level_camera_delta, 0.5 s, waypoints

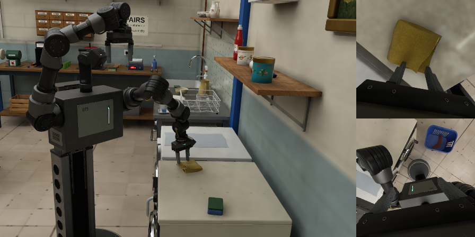R -255 195 1527, 0 100 0, -67 0 -74, 110. L 61 767 1729, 11 99 7, -84 13 -53, 49. Camera 806, 1 29 96, 100 -4 0

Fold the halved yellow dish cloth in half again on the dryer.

R500500501 L498517499501500499489
